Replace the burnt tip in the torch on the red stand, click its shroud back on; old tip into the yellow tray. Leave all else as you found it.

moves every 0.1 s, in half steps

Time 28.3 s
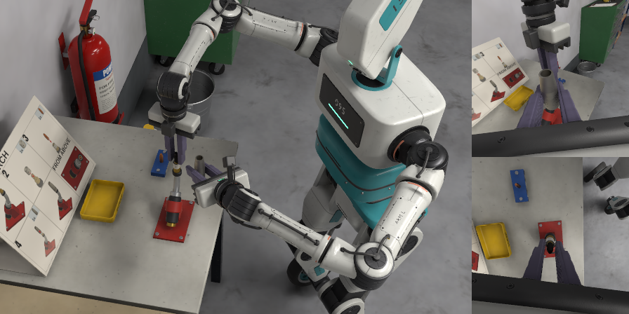C547 R469827553500600500587500450020e498754621 L483807529455542579587500550026e580788443

R500500500500608500500
R500500500500608500500
R500500500500608500500e508480496
R500500500500608500500
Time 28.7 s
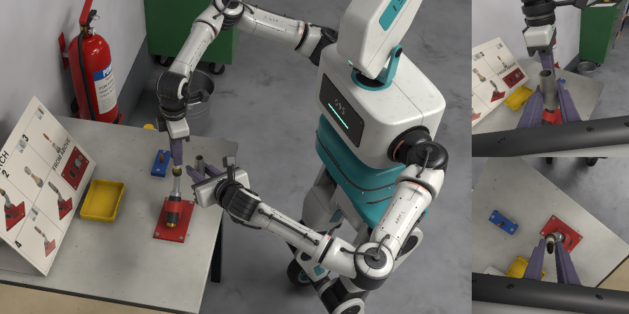C547 R469827553500600500521500402020e500751621 L482807529455542579587500550026e580788443

R500500500500608500500
R502500501500608500500
R500500500500608500500
R500500500502606501500
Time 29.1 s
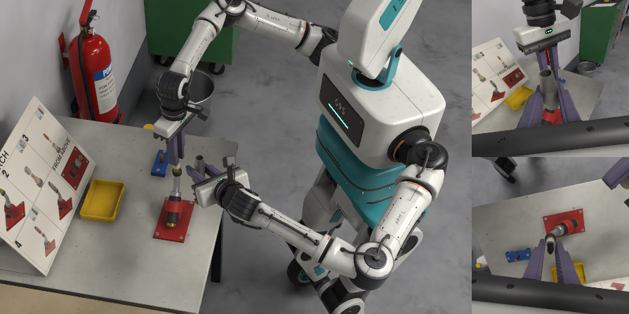C547 R469827553500600500442500419020e501747620 L483807529455542579587500550026e580788443

R500500500502606501500e510478488
R500500500500608500500
R500500500500602500480
R500500500500572500500
